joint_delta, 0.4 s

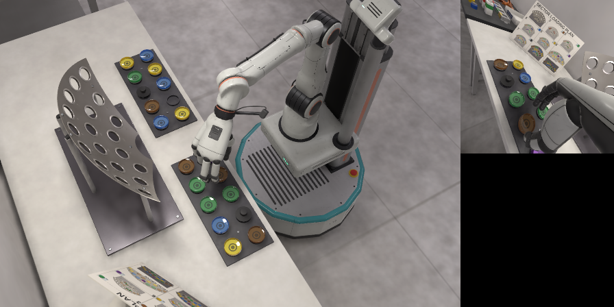R joints -15 -9 99 -5 66 -42, 536 189 928, 0 -1 -100, 83 56 -1, 67, tips 22 23 177, 34 111 178, 9 112 178, -14 57 94, -30 55 85. Torso joints 203. Base. Camera 887 903 2254, -26 -47 -84, -88 48 0

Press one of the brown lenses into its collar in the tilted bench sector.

R503499513519487489496t500502500i500497500m500497499r499500500l500500500 B500500500
